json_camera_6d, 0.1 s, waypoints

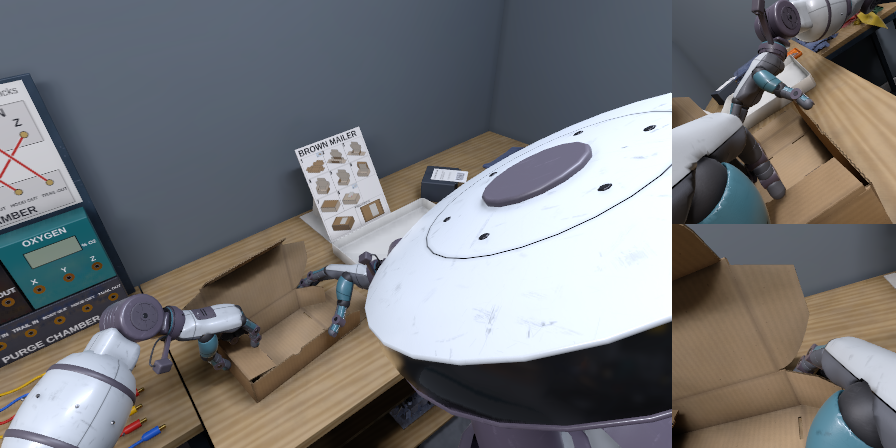R -48 207 1025, -59 81 7, -44 -39 81, 119, tips 21 -29 143, 30 147 142, 6 146 144. L -207 275 924, 22 73 65, -76 55 -36, 32, tips 21 -21 153, 22 -94 155, 9 -54 93. Base. Camera 808, -9 -81 -57
{"right": {"position": [-0.048, 0.207, 1.025], "rotation": [-0.676, -0.446, -0.587, -0.444, -0.390, 0.807], "gripper": 0.119, "thumb": [0.021, -0.029, 0.143], "index": [0.030, 0.147, 0.142], "middle": [0.006, 0.146, 0.144]}, "left": {"position": [-0.207, 0.275, 0.924], "rotation": [0.616, 0.412, -0.671, -0.755, 0.551, -0.355], "gripper": 0.032, "thumb": [0.021, -0.021, 0.153], "index": [0.022, -0.094, 0.155], "middle": [0.009, -0.054, 0.093]}, "base": [0.000, 0.000, 0.000]}

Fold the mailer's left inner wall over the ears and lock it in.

{"right": {"position": [-0.046, 0.208, 1.023], "rotation": [-0.677, -0.447, -0.585, -0.446, -0.383, 0.809], "gripper": 0.119, "thumb": [0.021, -0.028, 0.143], "index": [0.030, 0.146, 0.143], "middle": [0.006, 0.145, 0.143]}, "left": {"position": [-0.206, 0.275, 0.923], "rotation": [0.617, 0.412, -0.671, -0.754, 0.554, -0.353], "gripper": 0.030, "thumb": [0.021, -0.023, 0.152], "index": [0.022, -0.094, 0.154], "middle": [0.009, -0.054, 0.094]}, "base": [0.000, 0.000, -0.001]}
